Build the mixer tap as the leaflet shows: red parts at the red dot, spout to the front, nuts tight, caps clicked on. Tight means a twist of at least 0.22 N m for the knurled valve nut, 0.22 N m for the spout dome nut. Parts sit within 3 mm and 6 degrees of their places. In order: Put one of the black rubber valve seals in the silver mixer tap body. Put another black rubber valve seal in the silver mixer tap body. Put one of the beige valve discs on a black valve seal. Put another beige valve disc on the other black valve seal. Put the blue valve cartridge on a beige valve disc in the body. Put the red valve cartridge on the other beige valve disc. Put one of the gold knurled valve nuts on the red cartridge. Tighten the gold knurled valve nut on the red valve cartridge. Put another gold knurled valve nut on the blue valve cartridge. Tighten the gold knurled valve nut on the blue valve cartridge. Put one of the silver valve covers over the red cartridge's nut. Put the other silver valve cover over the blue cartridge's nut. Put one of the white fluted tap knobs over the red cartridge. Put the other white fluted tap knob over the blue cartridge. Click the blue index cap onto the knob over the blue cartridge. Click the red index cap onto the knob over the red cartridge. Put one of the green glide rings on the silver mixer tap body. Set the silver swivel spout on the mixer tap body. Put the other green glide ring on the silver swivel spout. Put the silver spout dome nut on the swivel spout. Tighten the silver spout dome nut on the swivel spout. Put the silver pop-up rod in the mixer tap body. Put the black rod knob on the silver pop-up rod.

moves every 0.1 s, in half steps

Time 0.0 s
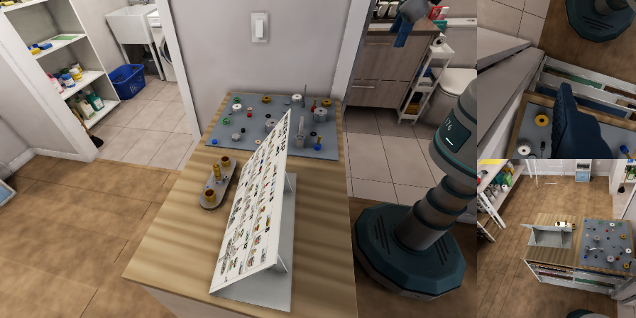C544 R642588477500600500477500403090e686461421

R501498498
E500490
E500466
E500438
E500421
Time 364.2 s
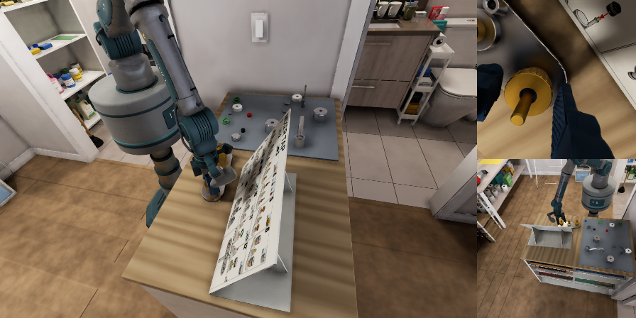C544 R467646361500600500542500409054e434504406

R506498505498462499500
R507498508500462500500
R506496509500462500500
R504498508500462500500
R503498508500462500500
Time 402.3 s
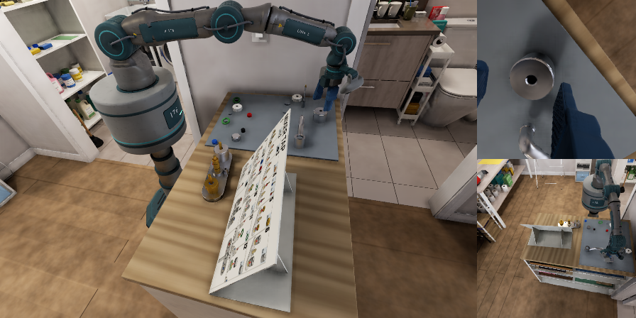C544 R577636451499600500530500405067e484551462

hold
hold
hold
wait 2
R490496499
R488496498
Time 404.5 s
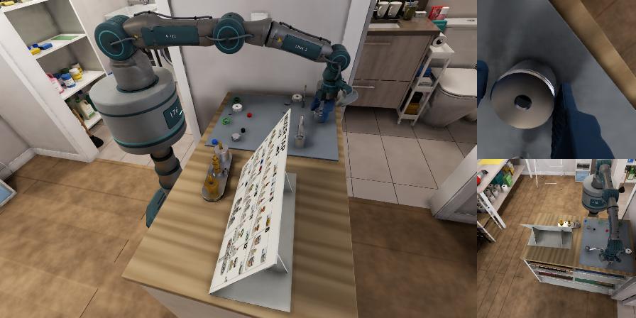C544 R577649451500600500530500405067e485560462

R494496500
hold
R494496500500500500482
R493496502
hold
hold
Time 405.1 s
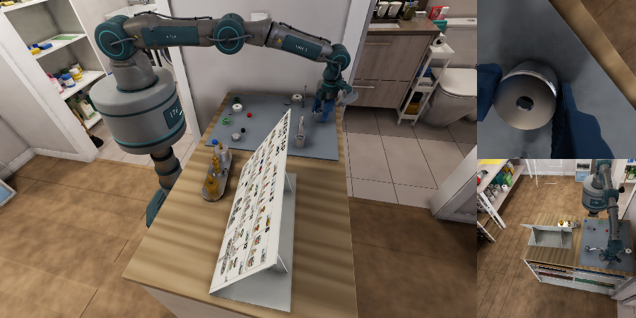C544 R577649451500600500530500405055e485560462

hold
R492496500500500500492
hold
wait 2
R494492500
R494486500
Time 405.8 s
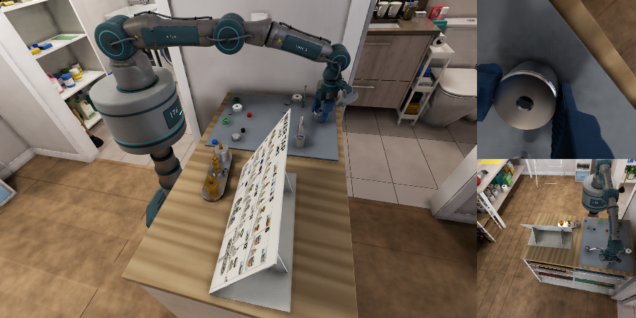C544 R577649451500600500530500405055e485560462

R491478501
R491468501
R494456500
R494448498
R490438497
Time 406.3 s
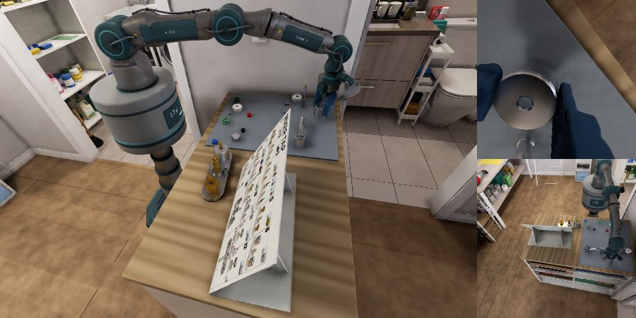C544 R577641451500600500530500405055e484552462

R487430496
R469428491
R447438483
R426454477
R413474475
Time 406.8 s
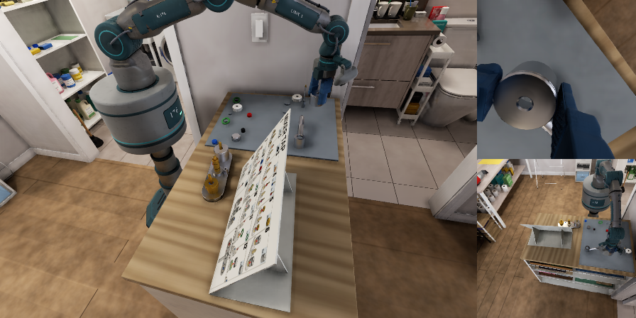C544 R569626449501600500530500405055e478525461

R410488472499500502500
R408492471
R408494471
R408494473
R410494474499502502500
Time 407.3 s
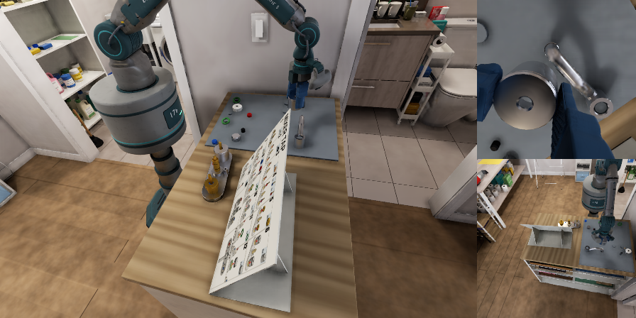C544 R544624441501600500530500405055e467504457

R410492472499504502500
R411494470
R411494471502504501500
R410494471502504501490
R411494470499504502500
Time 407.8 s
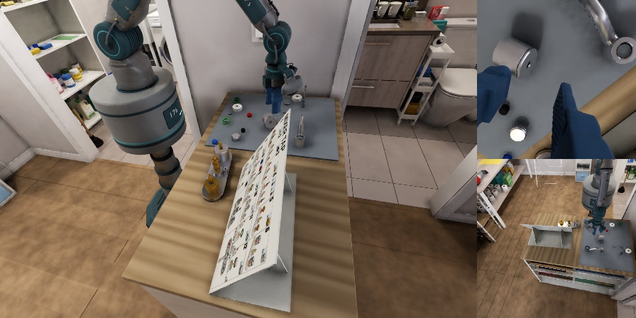C544 R520623433501600500527500404047e455491452

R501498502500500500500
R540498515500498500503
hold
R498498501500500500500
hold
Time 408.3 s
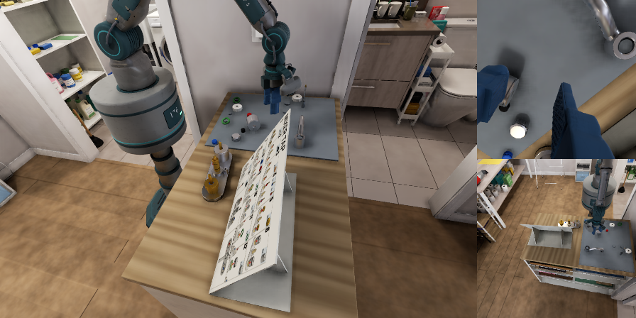C544 R521623433500600500527500404049e456491453

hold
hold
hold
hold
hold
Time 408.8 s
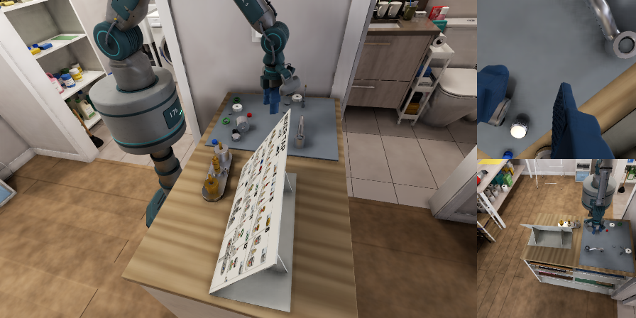C544 R521623433501600501527500404049e456491453

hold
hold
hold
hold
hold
